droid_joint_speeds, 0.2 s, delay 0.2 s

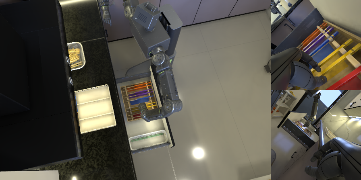R joints 30 116 -87 113 -6 57 39, 203 -391 218, 9 33 -94, 25 91 34, 1, tips 19 27 105, 18 52 106, 4 29 64, -7 28 54, -17 30 50. L joints 62 79 -121 97 139 -41 -126, 254 346 33, -2 -7 -100, 18 98 -7, 1, tips 19 -27 105, 18 -52 105, 5 -29 64, -8 -28 55, -17 -30 49. Torso joints 704. Base. Camera 507 748 1847, -14 -30 -94, -90 44 -1

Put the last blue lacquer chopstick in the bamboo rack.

[0.00, 0.00, 0.00, 0.00, 0.00, 0.00, 0.00, 0.99, 0.000, 0.000, 0.000, 0.000, 0.000, 0.000, 0.000, 0.000, 0.000, 0.000, 0.000, 0.000, 0.000, 0.000, 0.000, 0.28, 0.29, 0.15, 0.35, -0.26, -0.19, 0.58, 0.99, 0.000, 0.000, 0.000, 0.000, 0.000, 0.000, 0.000, 0.000, 0.000, 0.000, 0.000, 0.000, 0.000, 0.000, 0.000, 0.000, 0.000, 0.000, 0.00]
